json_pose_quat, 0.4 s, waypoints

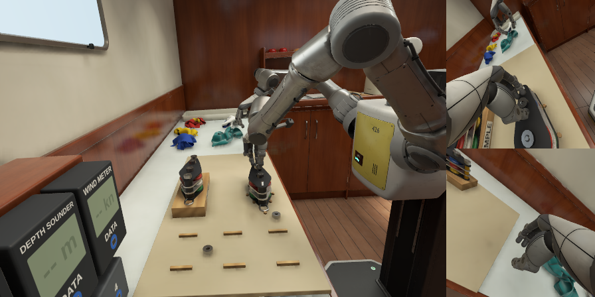R 501 -405 975, 0 0 -100, 100 0 0, 35, tips 14 25 134, 26 76 135, 7 76 135, -11 44 71. L 499 -23 921, -1 0 -100, -23 97 1, 31, tips 15 -27 134, 26 -75 135, 6 -74 136, -11 -43 71. Base. Camera 592 819 1269, 3 -95 -32, -100 -1 -6
{"right": {"position": [0.501, -0.405, 0.975], "rotation": [0.000, -0.706, -0.708, 0.001], "gripper": 0.035, "thumb": [0.014, 0.025, 0.134], "index": [0.026, 0.076, 0.135], "middle": [0.007, 0.076, 0.135], "ring": [-0.011, 0.044, 0.071]}, "left": {"position": [0.499, -0.023, 0.921], "rotation": [0.007, 0.118, -0.993, -0.002], "gripper": 0.031, "thumb": [0.015, -0.027, 0.134], "index": [0.026, -0.075, 0.135], "middle": [0.006, -0.074, 0.136], "ring": [-0.011, -0.043, 0.071]}, "base": [0.000, 0.000, 0.000]}

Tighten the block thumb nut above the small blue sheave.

{"right": {"rotation": [0.000, -0.706, -0.708, 0.000], "index": [0.026, 0.077, 0.135], "middle": [0.007, 0.076, 0.136]}, "left": {"position": [0.501, -0.025, 0.923], "rotation": [0.003, 0.540, -0.842, 0.001], "gripper": 0.032}}
